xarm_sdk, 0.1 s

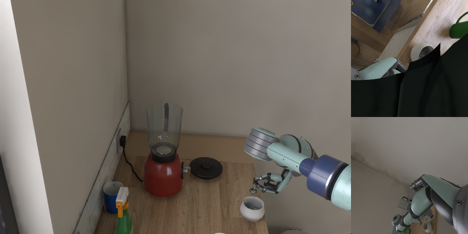R 422 -81 1398, -30 95 8, 95 31 -9, 96, tips 15 -12 123, 21 106 124, 4 106 125, -13 107 122. L 476 409 999, 22 97 -11, 33 4 94, 0, tips 15 -41 124, 24 -53 125, 6 -53 125, -10 -43 56. Camera -649 676 1876, 88 4 -48, 7 -100 3
right.set_servo_cartesian([422.1, -81.0, 1398.1, -45.3, -83.1, -26.7])
right.set_gripper_position(850)
right.move_thumb(15.0, -11.9, 123.1)
right.move_index(21.1, 105.6, 124.2)
right.move_middle(4.0, 106.2, 125.3)
right.move_ring(-12.5, 106.7, 121.6)
left.set_servo_cartesian([475.6, 409.2, 998.7, 96.8, -18.0, 165.2])
left.set_gripper_position(0)
left.move_thumb(15.1, -40.9, 123.7)
left.move_index(23.9, -53.1, 124.7)
left.move_middle(5.7, -52.6, 124.7)
left.move_ring(-9.9, -42.9, 55.8)

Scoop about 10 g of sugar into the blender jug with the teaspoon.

right.set_servo_cartesian([421.4, -80.7, 1398.4, -44.9, -83.2, -27.2])
right.move_thumb(14.9, -11.9, 123.1)
left.set_servo_cartesian([481.7, 425.8, 1037.9, 96.5, -18.2, 161.5])
left.move_thumb(15.5, -55.3, 117.8)
left.move_index(22.0, -45.4, 121.4)
left.move_middle(5.4, -46.9, 121.7)
left.move_ring(-9.9, -42.5, 56.0)
